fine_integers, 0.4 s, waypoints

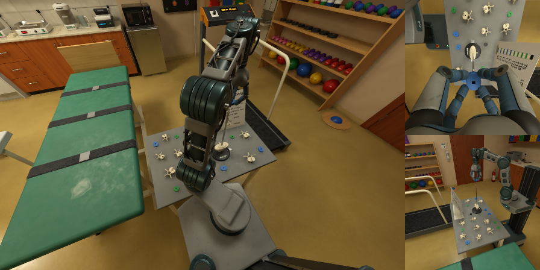R 437 -177 469, 0 0 -100, 71 -71 0, 34, tips 0 -23 158, 28 0 158, 0 30 157, -25 0 157. Base. Head -22 52. Camera 10 135 858, 58 -23 -78, -37 -93 0
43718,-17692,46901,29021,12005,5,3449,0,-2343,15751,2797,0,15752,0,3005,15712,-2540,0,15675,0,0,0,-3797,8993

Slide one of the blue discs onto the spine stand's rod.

43702,-17623,43594,28968,12131,5,1972,100,-1240,15259,712,100,14852,250,1016,14823,-932,100,14892,0,0,1,-3793,8993
